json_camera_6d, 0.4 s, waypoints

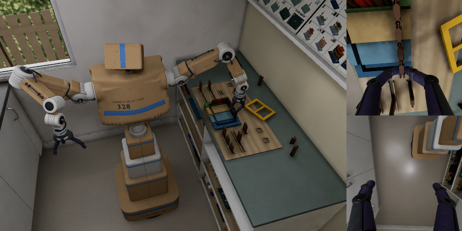R -543 179 1381, 1 69 73, 96 -20 18, 126, tips 0 -74 146, 0 74 147. L 435 -32 1803, 4 68 73, 97 -19 13, 6, tips 0 6 145, 0 -16 146. Base. Camera 1390, -1 -69 -72
{"right": {"position": [-0.543, 0.179, 1.381], "rotation": [-0.265, -0.699, 0.664, 0.964, -0.196, 0.178], "gripper": 0.126, "thumb": [0.000, -0.074, 0.146], "index": [0.000, 0.074, 0.147]}, "left": {"position": [0.435, -0.032, 1.803], "rotation": [-0.228, -0.710, 0.666, 0.973, -0.191, 0.129], "gripper": 0.006, "thumb": [0.000, 0.006, 0.145], "index": [0.000, -0.016, 0.146]}, "base": [0.000, 0.000, 0.000]}

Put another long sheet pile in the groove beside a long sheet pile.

{"right": {"position": [-0.543, 0.179, 1.381], "rotation": [-0.265, -0.698, 0.665, 0.964, -0.197, 0.177], "gripper": 0.126, "thumb": [0.000, -0.074, 0.146], "index": [0.000, 0.074, 0.147]}, "left": {"position": [0.435, -0.032, 1.803], "rotation": [-0.228, -0.710, 0.666, 0.973, -0.191, 0.129], "gripper": 0.010, "thumb": [0.000, 0.010, 0.145], "index": [0.000, -0.019, 0.146]}, "base": [0.000, 0.000, 0.000]}
